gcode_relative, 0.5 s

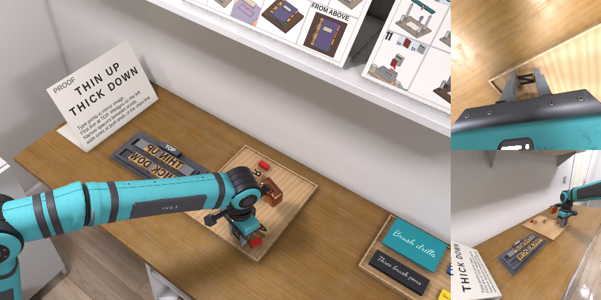R 602 -405 30, -1 0 -100, 36 93 0, 33. Base. Camera 13 -717 1137, 57 34 -75, 52 -85 1

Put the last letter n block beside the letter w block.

G91 G1 X1.2 Y8.4 Z29.3 A-0.1 B-0.6 C-1.0 S28.8
